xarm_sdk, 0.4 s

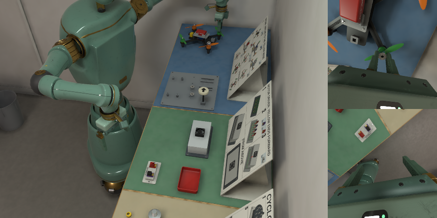R 539 -435 1067, 0 0 -100, 0 -100 0, 110. L 347 683 929, 0 0 -100, -28 96 0, 21. Base. Camera 1234 -983 2006, -46 56 -68, 80 60 -4
right.set_servo_cartesian([539.2, -434.7, 1066.6, -180.0, 0.1, 0.0])
right.set_gripper_position(850)
left.set_servo_cartesian([346.6, 682.7, 929.4, -179.9, 0.0, -163.8])
left.set_gripper_position(161)
base.move(0.0, 0.0, 0.0)

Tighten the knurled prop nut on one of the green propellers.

right.set_servo_cartesian([539.2, -434.8, 1066.5, -180.0, 0.0, 0.0])
left.set_servo_cartesian([346.3, 681.9, 929.9, -179.9, -0.1, -169.0])
left.set_gripper_position(115)
base.move(0.2, -0.1, 0.0)
